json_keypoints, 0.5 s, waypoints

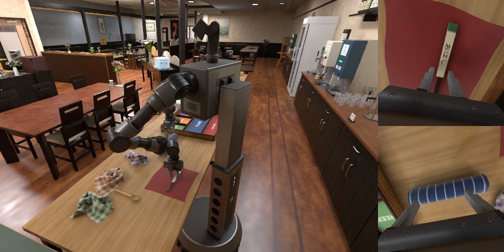R 394 17 118, 0 0 -100, -34 94 0, 110. L 96 282 35, 0 0 -100, -94 -34 0, 33. Base. Camera -557 909 841, 58 -68 -45, -76 -65 0
{"right": {"points": [394.1, 16.7, 237.9, 416.2, -43.8, 117.6, 371.9, 78.4, 118.2]}, "left": {"points": [96.4, 281.6, 154.5, 71.3, 272.9, 34.6, 121.1, 290.7, 34.5]}, "base": [0.0, 0.0, 0.000]}

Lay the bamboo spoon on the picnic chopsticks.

{"right": {"points": [394.4, 16.6, 237.8, 416.4, -43.9, 117.5, 372.1, 78.3, 118.1]}, "left": {"points": [149.5, 390.6, 192.9, 132.1, 368.3, 73.0, 166.1, 412.7, 72.8]}, "base": [0.2, 0.0, 0.001]}
